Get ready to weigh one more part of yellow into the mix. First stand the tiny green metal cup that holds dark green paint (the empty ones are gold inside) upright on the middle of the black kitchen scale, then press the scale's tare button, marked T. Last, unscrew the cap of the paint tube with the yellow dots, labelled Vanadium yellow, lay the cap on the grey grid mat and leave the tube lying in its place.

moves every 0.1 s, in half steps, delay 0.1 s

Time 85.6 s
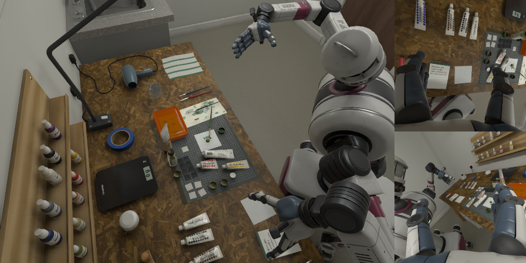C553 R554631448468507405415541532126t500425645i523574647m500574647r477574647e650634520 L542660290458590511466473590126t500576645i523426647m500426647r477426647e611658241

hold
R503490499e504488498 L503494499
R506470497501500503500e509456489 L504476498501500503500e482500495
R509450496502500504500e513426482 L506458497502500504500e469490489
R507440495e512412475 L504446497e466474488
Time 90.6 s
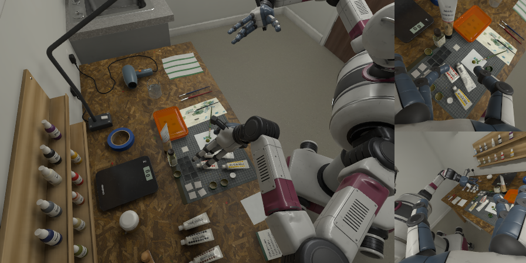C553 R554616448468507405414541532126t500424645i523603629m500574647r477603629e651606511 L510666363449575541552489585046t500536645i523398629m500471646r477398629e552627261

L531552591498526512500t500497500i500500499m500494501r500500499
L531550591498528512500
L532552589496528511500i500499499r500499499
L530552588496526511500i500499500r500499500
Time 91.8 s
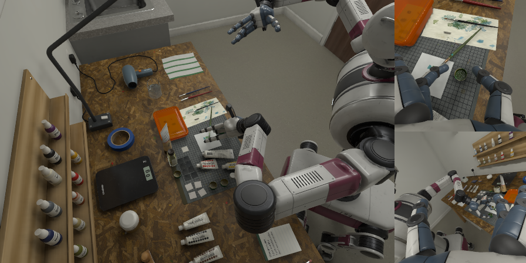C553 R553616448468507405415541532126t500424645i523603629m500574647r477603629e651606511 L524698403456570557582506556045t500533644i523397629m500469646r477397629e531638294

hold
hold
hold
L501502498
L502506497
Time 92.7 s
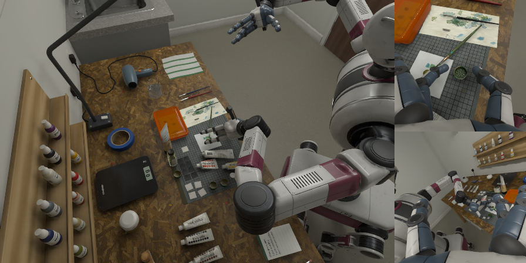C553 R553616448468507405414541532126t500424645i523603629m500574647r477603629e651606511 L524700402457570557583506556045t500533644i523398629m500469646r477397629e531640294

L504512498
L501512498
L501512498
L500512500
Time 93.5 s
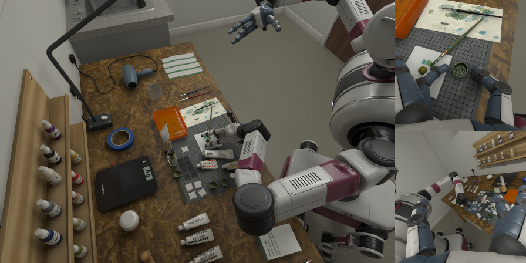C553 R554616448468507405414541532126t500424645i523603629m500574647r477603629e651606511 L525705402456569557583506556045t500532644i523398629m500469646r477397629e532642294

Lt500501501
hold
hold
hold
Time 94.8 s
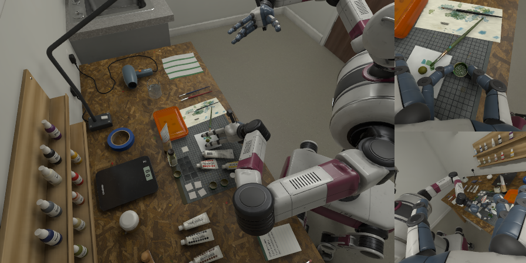C553 R554616448468507405414541532126t500424645i523603629m500574647r477603629e651606511 L525704401457570557583506556025t500523645i523401632m500480646r477401632e532642294

L488440484499494502500i500506504r500506504
L471442454499490502500i500505504r500505504
L454458426500486500500i500505504r500505504
L444478411500484500500
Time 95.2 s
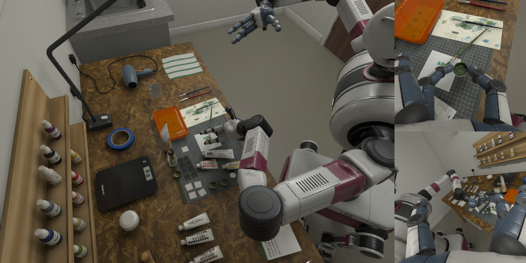C553 R554616448468507405414541532126t500424645i523603629m500574647r477603629e651606511 L521693395453569555580507560025t500523645i523407637m500480647r477407637e533636289

L440492407500486500500i500501500r500501500e549496413
L440496407499486502500i500498498r500498498e553502415
L441496405497486501500i500499499r500499499
L441496405497484501500i500503502r500503502
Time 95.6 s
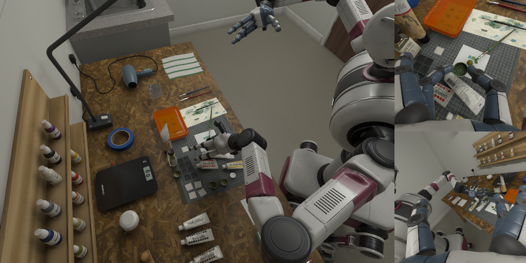C553 R553616448468507405414541532126t500424645i523603629m500574647r477603629e651606511 L508691376447569549573507568025t500523645i523408637m500480647r477408637e543634272

L439498406500484500500
L438498407500486500500
L429496414499486502500
L421496425499484502500
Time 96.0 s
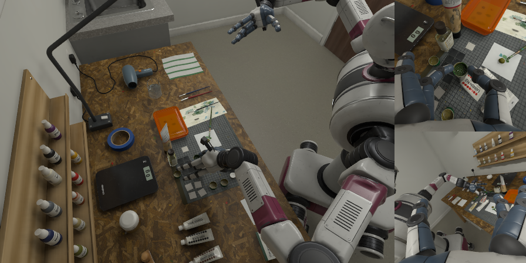C553 R554616448468507405414541532126t500424645i523603629m500574647r477603629e651606511 L497691358443570544566507574025t500523645i523411640m500480647r477411640e554633259

L409498442497482501500
L398496461497484501500
L392496480499484502500m500506498
L390496488499484502500t500495498i500501501m500508497r500501501
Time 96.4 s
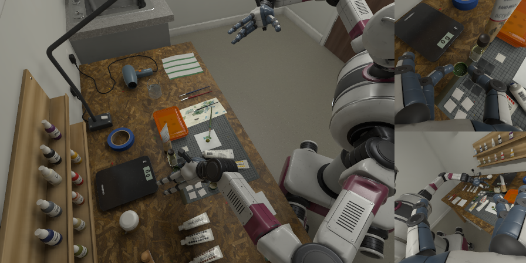C553 R554616448468507405414541532126t500424645i523603629m500574647r477603629e651606511 L475690345438570536556508582025t500522645i523411640m500480647r477411640e555632258

L388496494499484502500t500494498i500503501m500509497r500503501e453500551
L388496494499484502500t500493498i500503502m500510497r500503502
L388498494499484502500i500504502m500511497r500504502
L387496496499484502500t500492497i500505503m500512496r500505503
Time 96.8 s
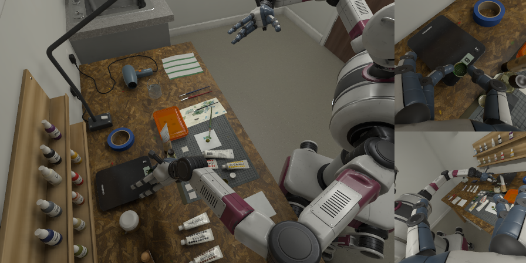C553 R553616448468507405415541532126t500424645i523603629m500574647r477603629e651606511 L452689343434570528547509588024t500522645i523414641m500480646r477414641e545631268

L392500496499484502500i500504502r500504502
L395506496499482502500i500503501r500503501
L410516497499484502500i500502501r500502501
L440530501i500503501r500503501
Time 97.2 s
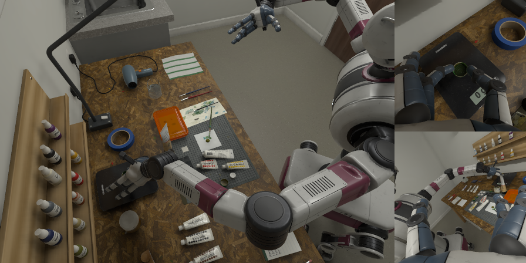C553 R554616448468507405415541532126t500424645i523603629m500574647r477603629e651606511 L429690341431570520537509593023t500522644i523419644m500480646r477419644e535631284

L469542501499496502500
L488540500
L496530502499498502500t500494498i500501500m500510496r500501500
L500516500t500496499m500506498
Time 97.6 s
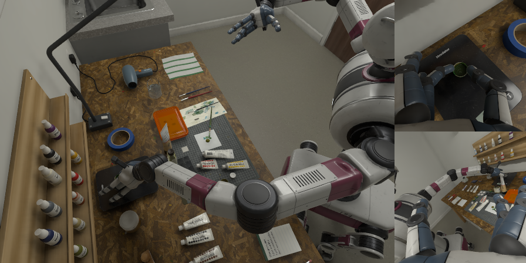C553 R553616448468507405414541532126t500424645i523603629m500574647r477603629e651606511 L423697341430569518534510594023t500522644i523422645m500480646r477422645e531635294

Lt500497500i500496498m500505499r500496498
Li500493497r500493497
Li500492497r500492497
Lt500496499i500494497r500494497
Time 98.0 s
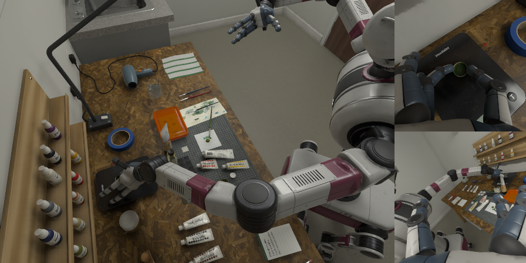C553 R554616448468507405414541532126t500424645i523603629m500574647r477603629e651606511 L423698341430569518534510594025t500523645i523417643m500480647r477417643e531636294

L503502499
L505506498
L506508497
L507510495
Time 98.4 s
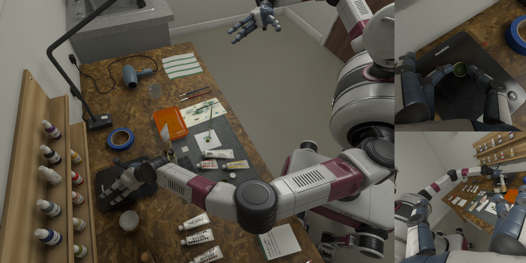C553 R554616448468507405414541532126t500424645i523603629m500574647r477603629e651606511 L424699341430569518534510594025t500522645i523413641m500480647r477413641e531636294

L505510496
L501512498
L500512500
L500500500m500507498
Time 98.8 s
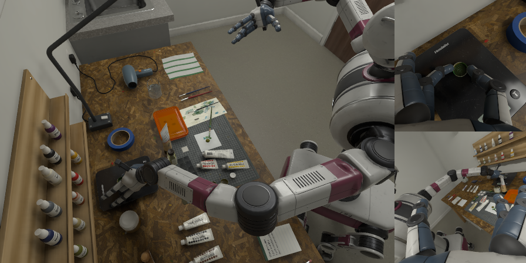C553 R554616448468507405414541532126t500424645i523603629m500574647r477603629e651606511 L425700341430569518534510594024t500522645i523413640m500480647r477413640e532637293

Lt500496499i500501501m500508497r500501501
Li500502501r500502501
Li500503502r500503502
hold
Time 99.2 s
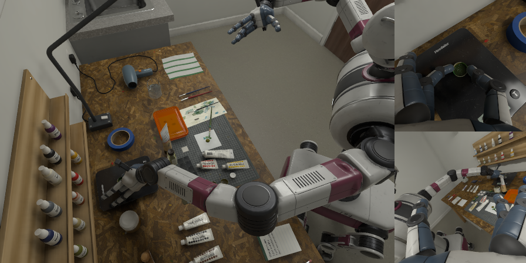C553 R554616448468507405414541532126t500424645i523603629m500574647r477603629e651606511 L425700341430569518534510594024t500522645i523414641m500480646r477414641e532637293

hold
Lt500496499m500506498
Lt500498499m500503499
Lt500501500i500499500m500499500r500499500
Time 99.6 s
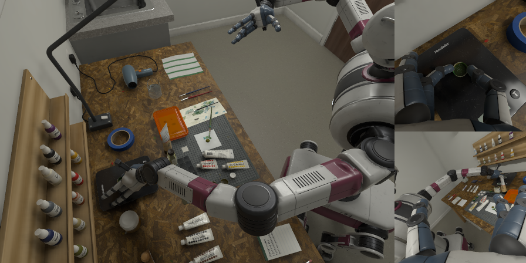C553 R554616448468507405414541532126t500424645i523603629m500574647r477603629e651606511 L425700341430569518534510594024t500522645i523416642m500480646r477415642e532637293

Lt500502500m500498500
Lt500503500m500497500
Lt500505500i500500499m500496500r500500499
Lt500510500i500496497m500492500r500496497
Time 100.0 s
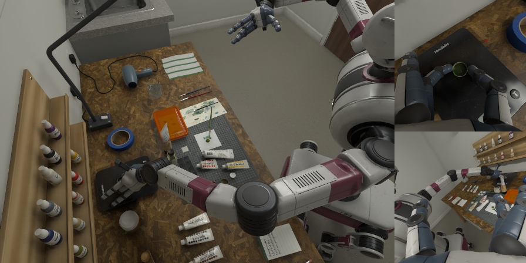C553 R554616448468507405414541532126t500424645i523603629m500574647r477603629e651606511 L425700340430569518534510594029t500524645i523414642m500477646r477414642e532637293

Lt500511500i500489492r500492495
Lt500510500i500488492r500488492
Lt500508500i500488491r500490493
L500500500r500494495
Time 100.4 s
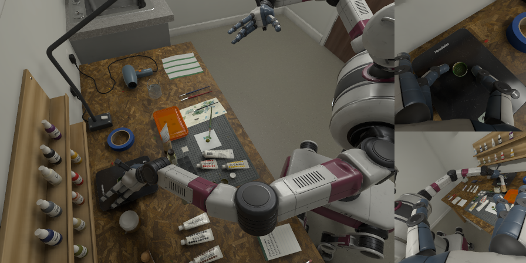C553 R554616448468507405414541532126t500424645i523603629m500574647r477603629e651606511 L425700340430569518534510594045t500533645i523404635m500470647r477405636e532637293

L500478500499504502500i500496496r500496496
L502450501495510504500i500497497r500496496
L512442511493518508500t500498500i500496496r500495495
L526456524491526508500t500496500i500496496
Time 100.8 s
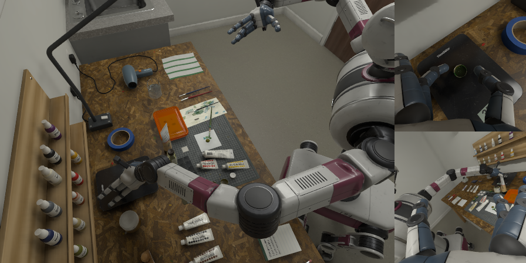C553 R553616448468507405414541532126t500424645i523603629m500574647r477603629e651606511 L425696341429568519536512592050t500537645i523401632m500469647r477403634e532634291

L533480535490530510500
L536492541489532512500t500497500
L540500543489532512500
L539502540489532512500
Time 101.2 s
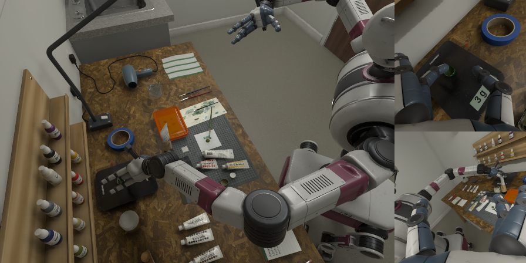C553 R553616448468507405414541532126t500424645i523603629m500574647r477603629e651606511 L432690348429564530555523580046t500534645i523401632m500469647r477402634e534631286

L533516535491526511500
L525530528493518508500
L514538515496510502500
L506536506
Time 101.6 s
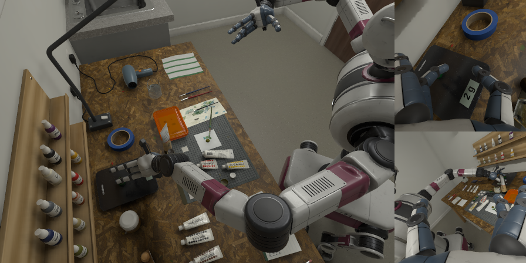C553 R554616448468507405414541532126t500424645i523603629m500574647r477603629e651606511 L438693355430561537565532569046t500533645i523401633m500469647r477402634e535632284

L500530500
L500522500
L500512500
hold
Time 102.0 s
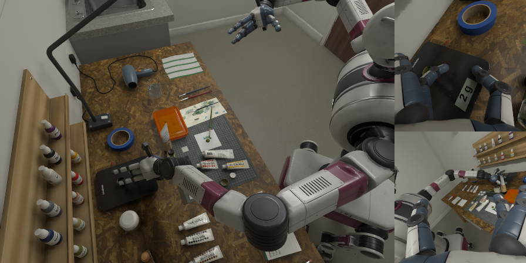C553 R554616448468507405414541532126t500424645i523603629m500574647r477603629e651606511 L439698356431561538566532568045t500532645i523401633m500469647r477402634e535635285

hold
R497506494501502498500t500507500m500494500 L509468492501496498500e509490480
R493512487502504497500t500512500m500488500 L523432483502490497500t500501501e519476462
R493516480503504495500t500511500m500489500 L546428471504482493500e530476448
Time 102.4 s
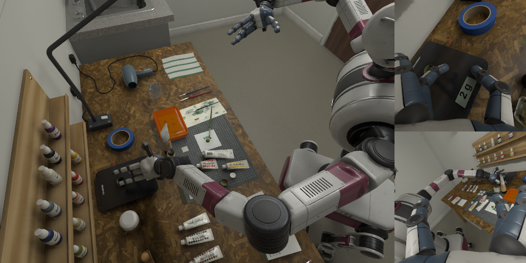C553 R553617447468508406415542533123t500428646i523603629m500570647r477603629e651606511 L440695355431562537565531570045t500532645i523401633m500469647r477402634e536634283

R493522475503506495500t500509499m500490499 L569454459504474489500t500496500i500496497m500504500
R486534467505508491500t500507499m500489499 L582480448505472487500t500495500m500505500
R483540461506510490500t500506500m500489500 L586486445505472487500t500494500m500505500
R484542454506512490500t500506500m500488500 L590488443505472487500t500496499m500506499
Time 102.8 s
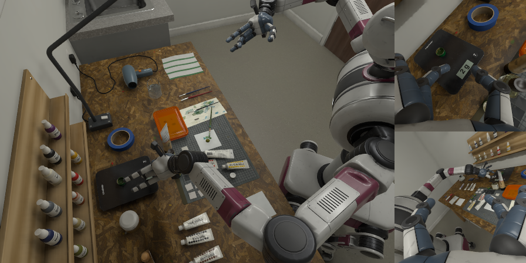C553 R551623441464512408419545538097t500440645i523603629m500555646r477603629e650606510 L455686345430566527553524581038t500530645i523398630m500473646r477402634e543631271

R484542454504512489500t500507500m500487500 L591488445505474487500t500487496i500502502m500518494r500498498
R484544454505512487500t500508500m500488500 L591490448505474487500t500496499i500501500m500505499r500495496
R483544453507512488500t500509500m500488500 L593492454505472487500t500501501i500499499m500496502
R483544453507512488500t500509500m500488500 L599494471505470487500m500491503
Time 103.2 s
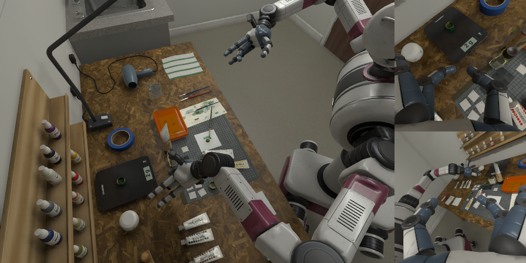C553 R547632432458519411426550546075t500447645i523603629m500540647r477603629e646604509 L474684334431571516539516591020t500522643i523400631m500483644r477402633e554631259

R482544455507512488500t500509500m500488500 L603498496506468485500i500496496
R483546456507512488500t500509500m500488500 L599506524506468485500i500497497r500498498
R484544454507512488500t500509500m500488500 L594510544506470485500i500497497
R483544453507512488500t500511500m500495500 L590512556505472487500i500498498e446494550
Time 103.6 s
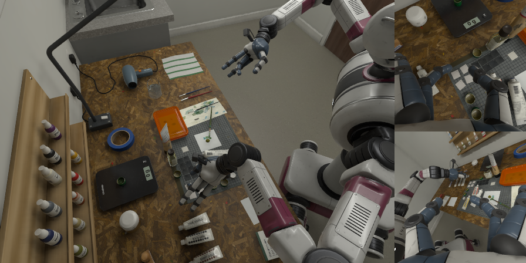C553 R543641422453527416435554554051t500457645i523603629m500526647r477603629e639603507 L494684335435576505519509598031t500525645i523400631m500476646r477399630e557631256

R482544455507512488500t500511500m500495500 L587514561505472487500r500498498e437494568
R482544455504514489500t500512500m500497500 L587516565503472486500e430492580
R483542453504512489500t500513499m500497500 L585514564505472487500
R485540457506512490500m500499500 L583516561506470485500
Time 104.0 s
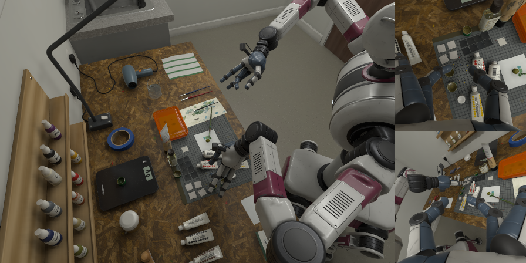C553 R539651412448534422445557561033t500469646i523603629m500520647r477603629e631602503 L513687347442581496500504600032t500526645i523400632m500476646r477399631e545629268

R485536462506510490500t500508497i500498502m500486495r500498502 L574520556506470485500r500497497
R490528469505508491500t500503500i500500501m500499500r500500501 L557528541503478490500
R490522476503506495500t500504499m500494498 L537534528501490494500
R493518480502506497500t500513496i500496503m500485493r500496503 L520534514500496496500
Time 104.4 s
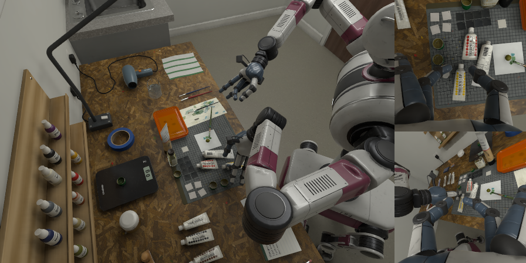C553 R537658405446541426453558567018t500477644i523603629m500513645r477603629e622602498 L526691357449586490482501598032t500526645i523400632m500476646r477399631e534629286

R493514487502504497500t500500501i500500499m500502501r500500499 L507530504
Rt500499502i500503497m500510504r500503497 L502518501
R499502497i500505496m500513505r500505496
Ri500502498r500502498
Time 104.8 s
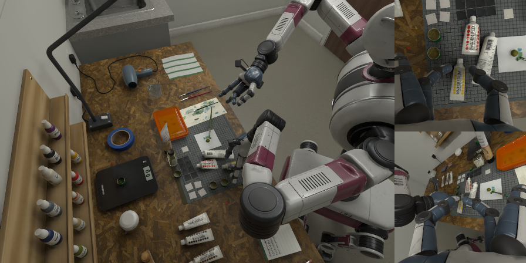C553 R535660403445542428455558568016t500480644i523599633m500514646r477599633e619603496 L528696358451586489481501598032t500526645i523400632m500476646r477399631e533632290

Ri500504497r500504497
Ri500502498r500502498
R500500500488510484500 L500512500
R500500500466528455500i500501499r500501499 L503532502
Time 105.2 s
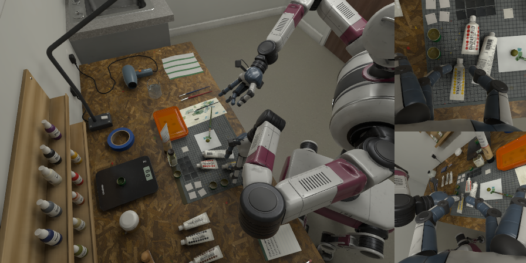C553 R536660403445542428456559568021t500480645i523602630m500518647r477602630e619603496 L528697358451586489481501598032t500526645i523400632m500476646r477399631e533631290

R500500500449540432500 L503542502500502500500
R499500502441544425500 L502536501
R500498500441544425500 L500522500
R500500500443544426500
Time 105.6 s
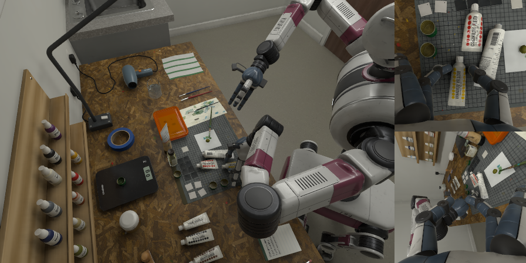C553 R535660403445542428509589545021t500480645i523601630m500518647r477601630e619603496 L528704358451586490482501598031t500526645i523400632m500476646r477399631e532635291

R500500500444542425500 Lt500495500m500504501r500498498
R500502500444542425500 L500506496m500498501
R498498499443544426500 L501504494t500495500
R500500500443544426500 Lt500498500
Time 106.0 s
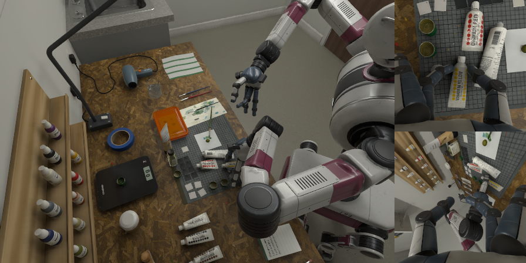C553 R536660403445542428564577496021t500480645i523602630m500518647r477602630e619601495 L528704358451586490482502598024t500522645i523400632m500480646r477400632e532635291

R500500500443544426500 Lt500491497i500498498m500514496r500499499
R499500497444544425500 Lt500481492i500501501m500529487r500502501
R500500500456534440500 Lt500474487i500504503m500538479r500505504
R500500500477516471500 Li500506505m500536480r500506504
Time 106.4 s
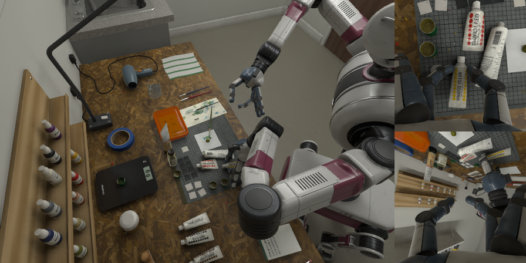C553 R536660403444542428583524450021t500480645i523602630m500518647r477602630e618600494 L529705358451586490482501598020t500520644i523402633m500482645r477403634e532635291

R500500500 Lt500474488i500506505r500504503
Lt500475488i500507505r500502502
R500500500502500501500 Li500504503
hold
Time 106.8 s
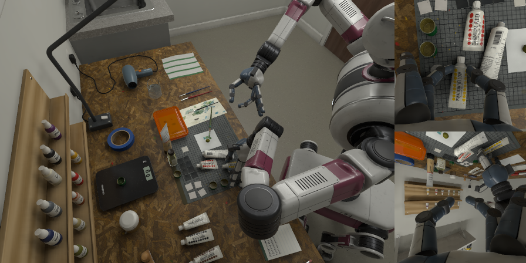C553 R536660403445542428582515445021t500480645i523602630m500518647r477602630e618597493 L529705358451586490482501598019t500519644i523411640m500482645r477411640e532635291

R500500500 Li500500499m500536480r500501501
R498500499496502495500 L499498502
R500500500477518471500 L491478504500504504500i500501500e501496498
R500500500461532448500e499488493 L482456508498508508500t500477490i500506503m500533483
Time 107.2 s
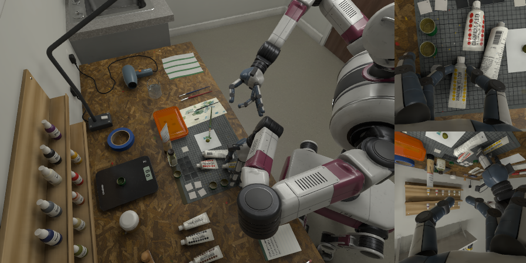C553 R535660403444542428582511443021t500480645i523602630m500518647r477602630e618597493 L528704358451586490482501598019t500519644i523412640m500482645r477411640e532635291

R502500501469524457500 L473446515495514513500t500483494i500507504m500525489
R500498500487510483500 L468448521493518517500t500489497i500507504m500517494r500501500
L469462522491522520500i500506503r500500499
L474476522492526523500
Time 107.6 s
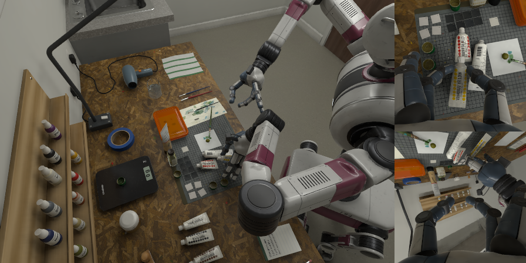C553 R536660403444542428572481433021t500480645i523602630m500518647r477602630e618595492 L522694361441581493493504600020t500520644i523419644m500482646r477415642e532631292

L478484519492528526500t500488496r500496497
L478486519491528527500t500486494m500521491
R500500500 L476486523490528526500t500483493m500525489
L473488524491526525500t500480492m500529487
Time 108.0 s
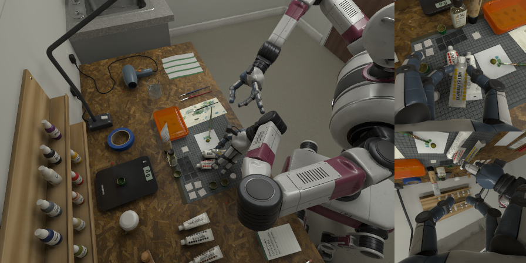C553 R536660403444542428572481433021t500480645i523602630m500518647r477602630e618596492 L517690366427568501512511599020t500520644i523422645m500482646r477417644e531629294

L471488523491526525500t500478490m500532483
L472488521491528525500t500476489m500535481
L477486521491528525500t500475488m500537479
L480486519492528526500
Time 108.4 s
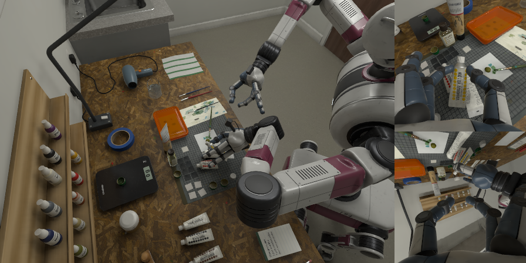C553 R536660403444542428572481433021t500480645i523602630m500518647r477602630e618596492 L511687371417555512528521594019t500519644i523422645m500482646r477417644e531628295

L486486517492528526500
L492486514491526525500
L496488511491526525500e505504482
L498490508491528525500
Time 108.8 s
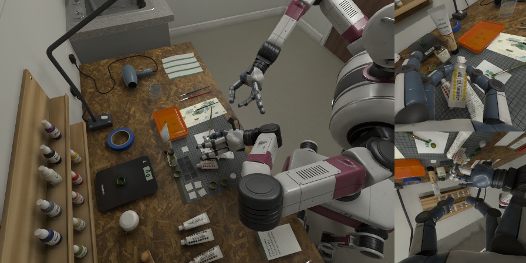C553 R536660403444542428572481433021t500480645i523602630m500518647r477602630e618596492 L508684375412541526540534585019t500519644i523422645m500482646r477417644e532627294

L502492504491528525500
L504492505492528526500
L505492503492528526500
L506492501491528525500
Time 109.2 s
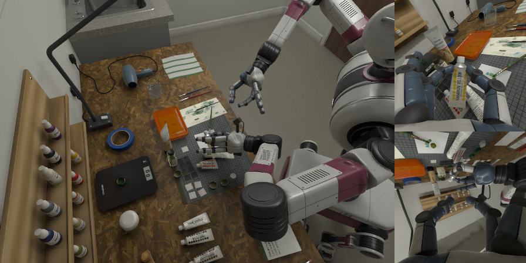C553 R536660403444542428572481433021t500480645i523602630m500518647r477602630e618596492 L509681376413526541549547573019t500519644i523422645m500482646r477417644e533627289

L509492500491526525500
L511492501491526525500
L511492501491528525500
L512490500491528525500
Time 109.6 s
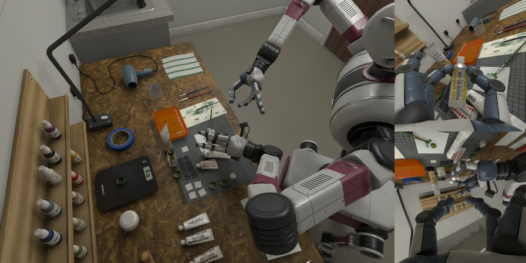C553 R536660403444542428572481433021t500480645i523602630m500518647r477602630e618596492 L511679377419515556552561560019t500519644i523422645m500482646r477417644e536627282

L514490499491528525500
R498502496 L513490501491528525500
R486512480e475488472 L513492501491528525500
R472522464e451482445 L512490500492528523500
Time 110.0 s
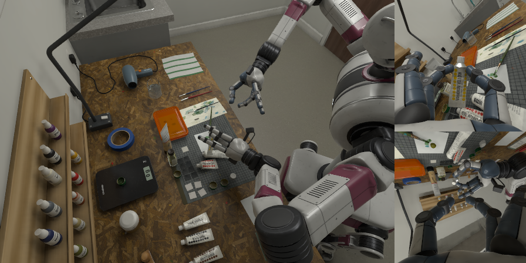C553 R535660402444542428572481433021t500480645i523602630m500518647r477602630e618596492 L514677377430505571550574545019t500519644i523422645m500482646r477417644e541627275

R461528451e441486434 L512490500492528523500
R458530449500500500500e441498437 L513490501491528525500
R465526460 L513490501491528525500
R477518471 L512490500492526523500e526506471
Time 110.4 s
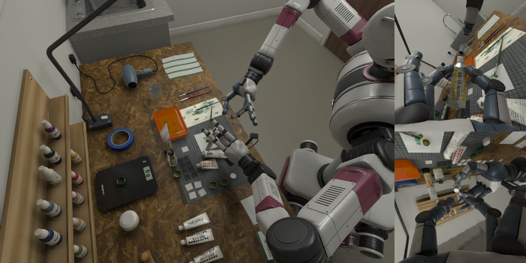C553 R527666392444542428572481433021t500480645i523602630m500518647r477602630e607594480 L517675378445499583544585530019t500519644i523422645m500482646r477417644e546626268

R489508487 L507494499494516515500e516502479
hold
R499500502 Lt500481492i500502500m500530485
Lt500487495i500503501m500522491r500496498
